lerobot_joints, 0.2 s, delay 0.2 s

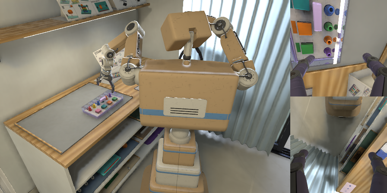R joints 139 -15 -121 57 -85 60 61, 407 -51 1081, 0 0 -100, 0 100 0, 126, tips 0 -74 146, 0 74 147. L joints 126 -3 115 128 46 -6 40, 311 530 894, 23 26 -94, 26 91 32, 104, tips 0 61 146, 0 -60 147. Torso joints 433. Base. Camera -878 71 1600, 84 12 -54, 13 -99 -2
{"right_j1.pos": 139.1, "right_j2.pos": -15.0, "right_j3.pos": -120.8, "right_j4.pos": 56.6, "right_j5.pos": -85.2, "right_j6.pos": 60.3, "right_j7.pos": 60.9, "right_grip.pos": 100, "right_thumb_x.pos": 0.0, "right_thumb_y.pos": -74.4, "right_thumb_z.pos": 146.1, "right_index_x.pos": 0.0, "right_index_y.pos": 73.7, "right_index_z.pos": 146.7, "left_j1.pos": 125.9, "left_j2.pos": -3.1, "left_j3.pos": 115.3, "left_j4.pos": 127.9, "left_j5.pos": 46.1, "left_j6.pos": -6.0, "left_j7.pos": 40.5, "left_grip.pos": 83, "left_thumb_x.pos": 0.0, "left_thumb_y.pos": 60.6, "left_thumb_z.pos": 146.4, "left_index_x.pos": 0.0, "left_index_y.pos": -60.1, "left_index_z.pos": 147.1, "t1.pos": 433.0, "forward.pos": 0.0, "left.pos": 0.0, "turn_left.pos": 0.0}

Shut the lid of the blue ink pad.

{"right_j1.pos": 139.3, "right_j2.pos": -15.2, "right_j3.pos": -121.2, "right_j4.pos": 56.4, "right_j5.pos": -85.2, "right_j6.pos": 60.7, "right_j7.pos": 60.7, "right_grip.pos": 100, "right_thumb_x.pos": 0.0, "right_thumb_y.pos": -74.4, "right_thumb_z.pos": 146.1, "right_index_x.pos": 0.0, "right_index_y.pos": 73.6, "right_index_z.pos": 146.8, "left_j1.pos": 126.3, "left_j2.pos": -4.0, "left_j3.pos": 117.1, "left_j4.pos": 126.3, "left_j5.pos": 44.6, "left_j6.pos": -5.7, "left_j7.pos": 60.1, "left_grip.pos": 88, "left_thumb_x.pos": 0.0, "left_thumb_y.pos": 64.0, "left_thumb_z.pos": 146.4, "left_index_x.pos": 0.0, "left_index_y.pos": -63.5, "left_index_z.pos": 147.1, "t1.pos": 431.8, "forward.pos": 0.0, "left.pos": -0.1, "turn_left.pos": 0.0}
